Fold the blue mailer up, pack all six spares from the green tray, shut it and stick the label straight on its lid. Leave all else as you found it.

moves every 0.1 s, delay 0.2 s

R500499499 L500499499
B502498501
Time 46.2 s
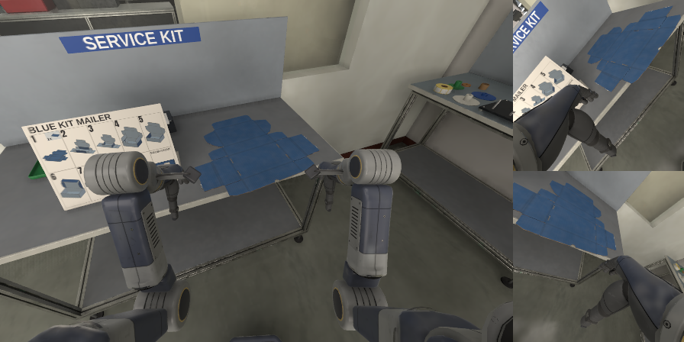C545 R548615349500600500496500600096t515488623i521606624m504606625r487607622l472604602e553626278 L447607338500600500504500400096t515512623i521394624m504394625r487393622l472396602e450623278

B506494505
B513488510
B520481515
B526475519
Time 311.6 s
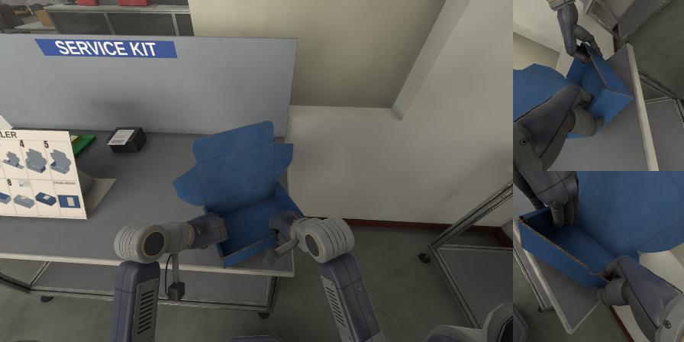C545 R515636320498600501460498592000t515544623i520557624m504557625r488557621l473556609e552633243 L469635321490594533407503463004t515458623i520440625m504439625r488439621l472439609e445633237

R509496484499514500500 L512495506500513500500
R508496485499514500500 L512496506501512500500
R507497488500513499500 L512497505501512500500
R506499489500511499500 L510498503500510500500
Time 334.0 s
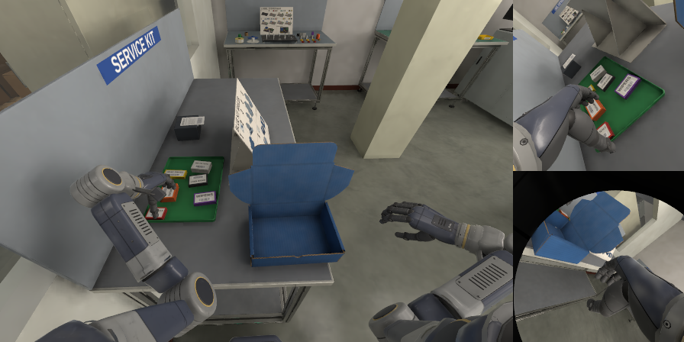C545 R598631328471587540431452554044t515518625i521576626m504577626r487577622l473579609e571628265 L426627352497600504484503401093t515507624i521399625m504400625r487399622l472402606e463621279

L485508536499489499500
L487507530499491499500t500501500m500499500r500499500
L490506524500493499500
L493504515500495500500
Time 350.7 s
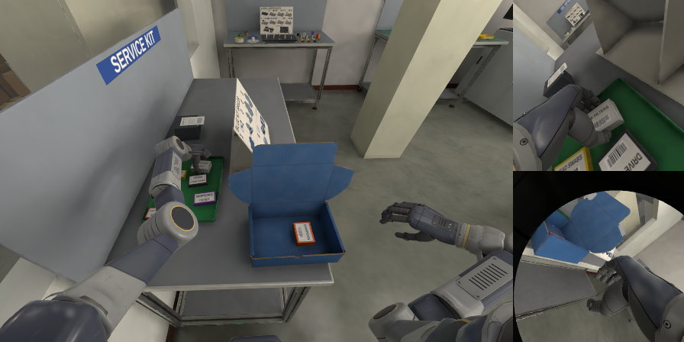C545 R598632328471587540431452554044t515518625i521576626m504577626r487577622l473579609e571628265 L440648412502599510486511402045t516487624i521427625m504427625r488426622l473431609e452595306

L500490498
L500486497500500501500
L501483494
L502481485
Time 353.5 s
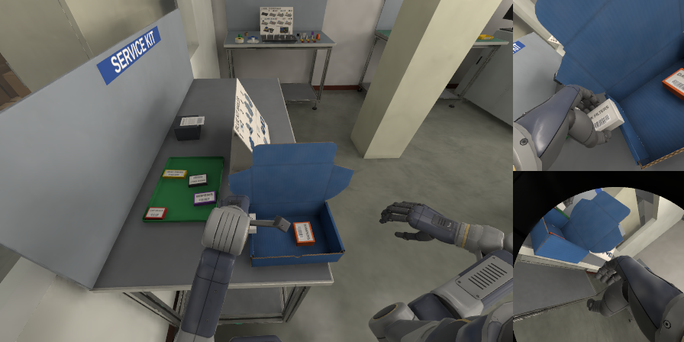C545 R597632328471587540431452554044t515518625i521576626m504577626r487577622l473579609e571628265 L492625330499599510502510401045t516487624i521427625m504427625r488427621l473432609e469629246

L522521500
L514527500
L509529499
L506526499
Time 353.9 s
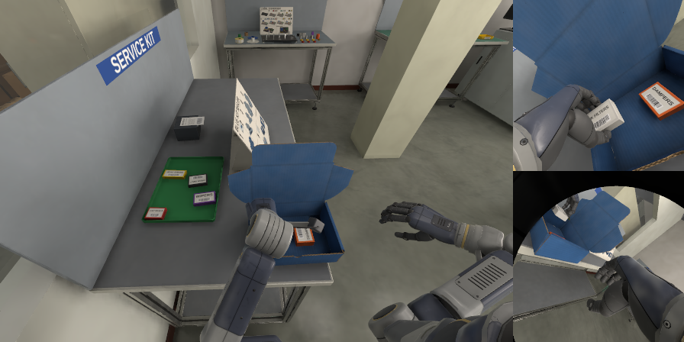C545 R597632328471587540431452554044t515518625i521576626m504577626r487577622l473579609e570628265 L507631330499600510505510401045t516487624i521427625m504427625r488427621l473432609e473628245

L504521499
L503516499
L501512500
L500508500
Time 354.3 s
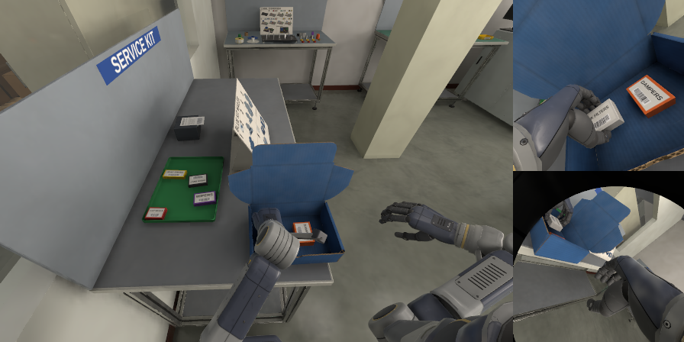C545 R597632328471587540431452554044t515518625i521576626m504577626r487577622l473579609e571628265 L510643330499600510505510401045t516487624i521427625m504427625r488427621l473432609e468630244

L499505499
L499503499
Li499510498m501507498r500502500
hold
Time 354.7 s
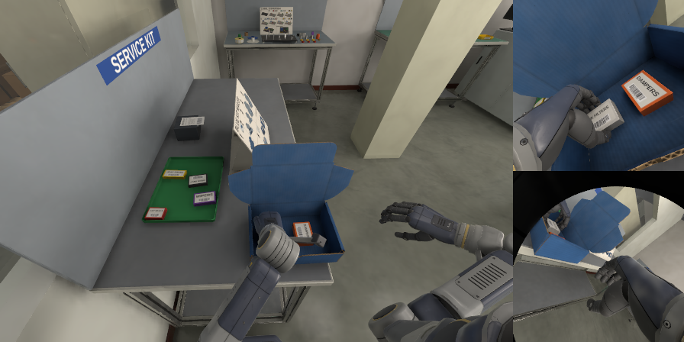C545 R597632328471587540431452554044t515518625i521576626m504577626r487577622l473579609e571628265 L511647331499600510505510401045t516487624i521427625m504427625r488427621l473432609e466630243

hold
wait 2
L498499499
hold
hold
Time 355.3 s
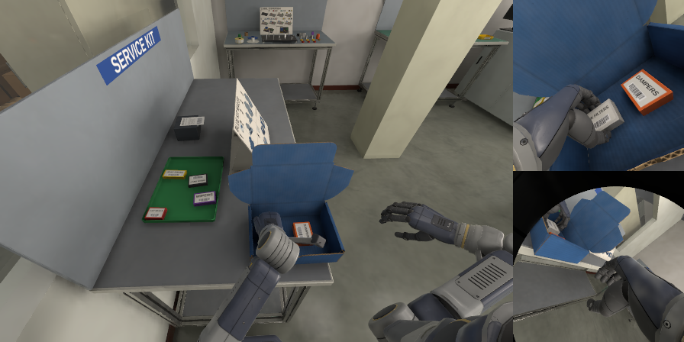C545 R597632328471587540431452554044t515518625i521576626m504577626r487577622l473579609e571628265 L511648331499600510505510401045t516487624i521427625m504427625r488427622l473432609e466630243

L499499500
hold
hold
L499500500501499500500
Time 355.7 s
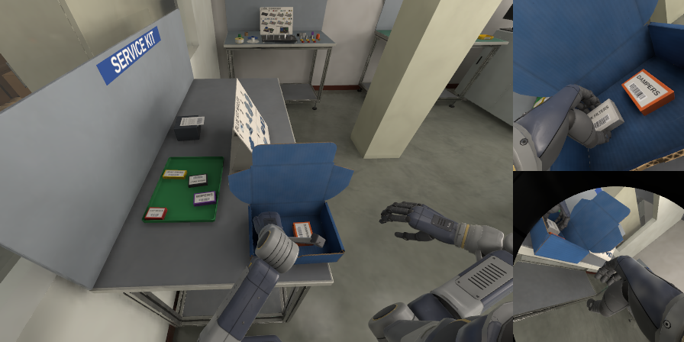C545 R597632328471587540431452554044t515518625i521576626m504577626r487577622l473579609e571628265 L511647331499600510505510401045t516487624i521427625m504427625r488427622l473432609e466630243

L499500501501499499500t499486499i500508499m500505499r500502500
L499500501t500495500i500503500m500502500r500501500
Lt500501500i500499500m500499500r500499500l500499500
Lt500502500i500497500m500498500r500497500l500497500
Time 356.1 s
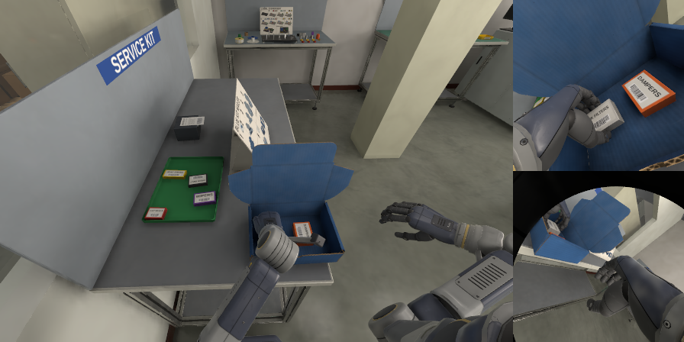C545 R597632328471587540431452554044t515518625i521576626m504577626r487577622l473579609e571628265 L511648332500599510506510401045t515487624i521427625m504427625r488427622l473432609e466630243

Lt500502500i500496500m500496500r500496500l500496500
Lt500503500i500496500m500496500r500495500l500495500
Lt500509500i500488500m500487500r500487500l500482500
Lt500505500l500482499
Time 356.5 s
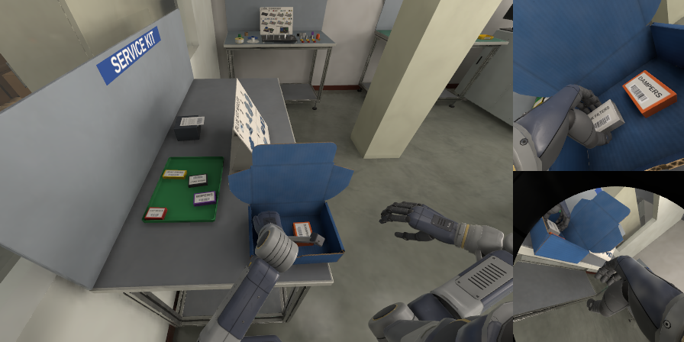C545 R597632328471587540431452554044t515518625i521576626m504577626r487577622l473579609e571628265 L511648332500599510506511401051t515490625i521423626m504424626r488423622l473428609e466630243

hold
Ll500497499
hold
hold
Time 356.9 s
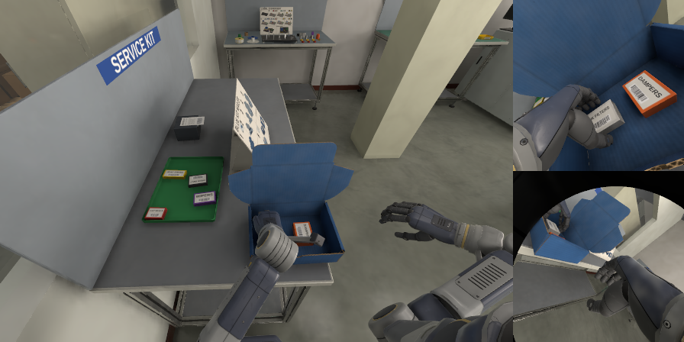C545 R597632328471587540431452554044t515518625i521576626m504577626r487577622l473579609e571628265 L511648332500599511506511401068t515495625i521412626m504412626r487411622l474412610e466630243

L500493498
L499484498
L497474498e515495502
L494467498
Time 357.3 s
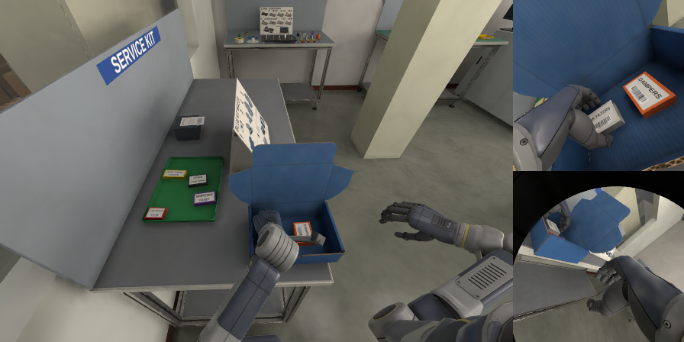C545 R597632328471587540431452554044t515518625i521576626m504577626r487577622l473579609e571628265 L511646331500599511506511401068t515495625i521412626m504412626r487411622l473410609e467630244

L488463497500500501500
L478464497
L465475496
L455487495
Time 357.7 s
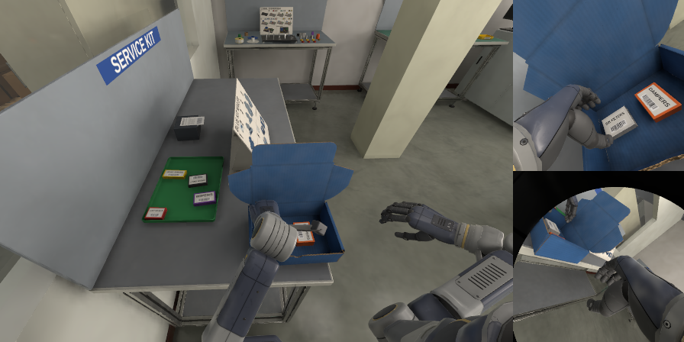C545 R597632328471587540431452554044t515518625i521576626m504577626r487577622l473579609e570628265 L507631331499599511506511401069t515495625i521412626m504412626r488411622l473410609e472628245

L448494495
L447496496499500500500
L447498499
L449500504499498500500i500499500m500499500r500499500e493502502
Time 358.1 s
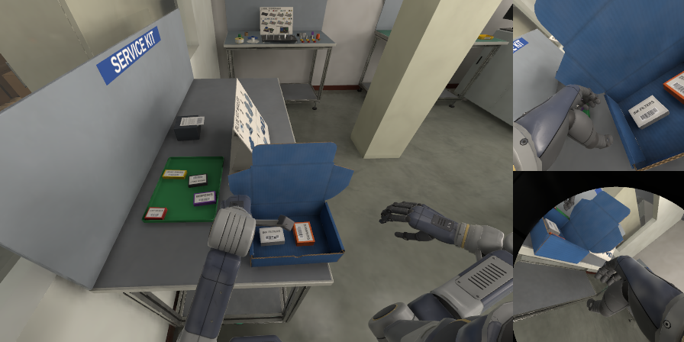C545 R597632328471587540431452554044t515518625i521576626m504577626r487577622l473579609e571628265 L487625329499599511506511401069t515495625i521412626m504412626r487411622l473410609e467630245

L451502513498496500500e506498510
L453503521496496499500t500501500i500498500m500499500r500499500l499498499e515493521
L454504525496495499500e518490530
L455505526496494500500m500499500r500499500l499497499
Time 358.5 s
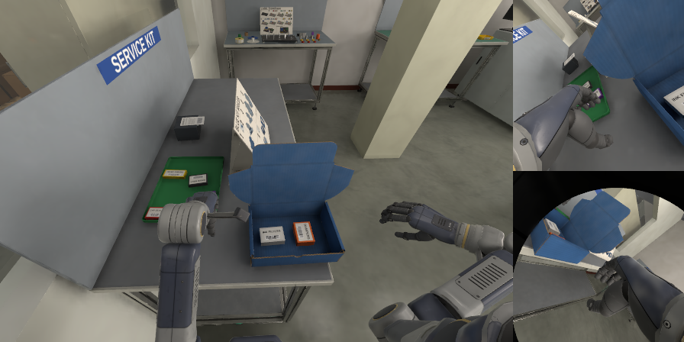C545 R598631328471587540431452554044t515518625i521576626m504577626r487577622l473579609e571628266 L465626334499600507509507401069t515495625i521411626m504411626r487410622l473410609e464631247

L459505529496495500500
L466505533497496500500
L479507540
L491508546
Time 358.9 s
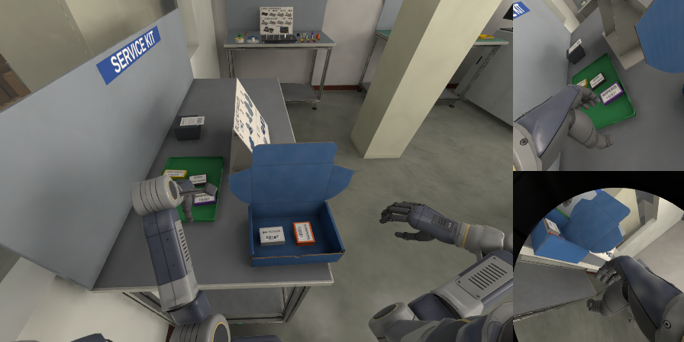C545 R597632328471587540431452554044t515518625i521576626m504577626r487577622l473579609e571628265 L447628346500600500517500401071t515496625i521410626m504410626r487410622l472409608e471625262

L497509550
L499510551e502479531
L499511549
L499512545
